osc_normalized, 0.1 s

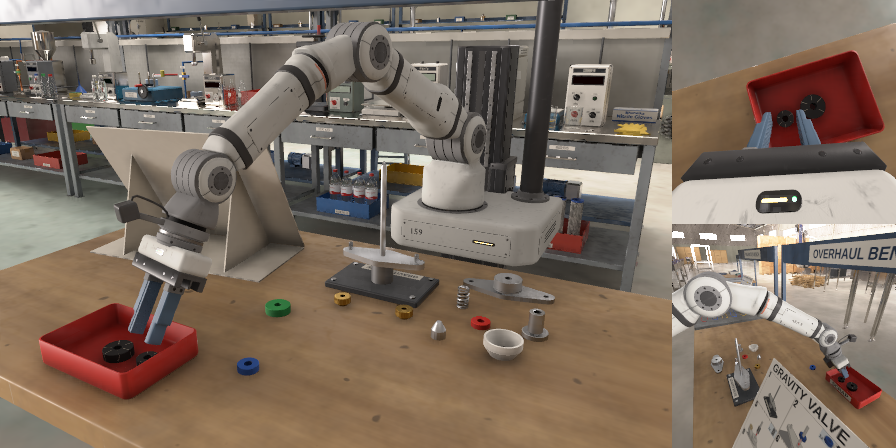R 849 -146 54, 49 -10 -86, -19 -98 0, 35. Base. Camera 1275 421 420, -81 -50 -31, -52 85 -1

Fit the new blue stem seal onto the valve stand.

[-0.028, 0.039, 0.054, 0.000, -0.001, -0.035, 0.37, 0.000, 0.000, 0.000]
